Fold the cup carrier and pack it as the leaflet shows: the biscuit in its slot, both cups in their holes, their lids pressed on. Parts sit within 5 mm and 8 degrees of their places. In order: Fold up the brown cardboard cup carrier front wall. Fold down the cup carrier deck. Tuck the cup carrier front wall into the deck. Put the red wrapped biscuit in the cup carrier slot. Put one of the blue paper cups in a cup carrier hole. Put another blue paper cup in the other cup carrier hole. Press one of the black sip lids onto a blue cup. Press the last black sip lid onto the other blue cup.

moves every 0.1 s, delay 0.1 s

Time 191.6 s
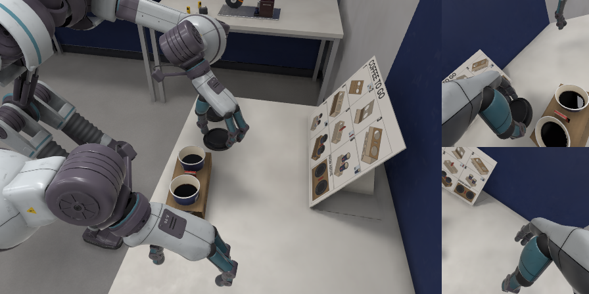C544 R484634314499600501598501480098t521499653i530617654m505617655e346596315 L494638405500600500415500553063t521485653i530403654m506400655e489623527

L469500457500502500500
R500501500 L469501458499502500500e492495458
L471502460499502500500e497477465
L478508469e503467478
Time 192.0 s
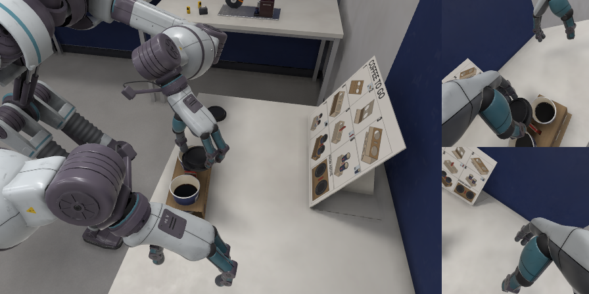C544 R484634314499600501598501480098t521499653i530617654m505617655e345596315 L481638387500600500417500555063t521485653i530403654m506400655e485621508

L485516479499501499500e504468489
L492520491499501500500e504481498
L498515498e503490502
L501509501e502497504
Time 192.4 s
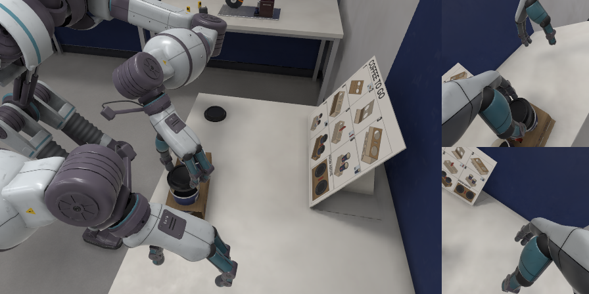C544 R484634314500600501598501480098t521499653i530617654m505617655e345595315 L474644377501600500418501557063t522485653i530403654m506400655e486609501

hold
hold
L500501501
hold
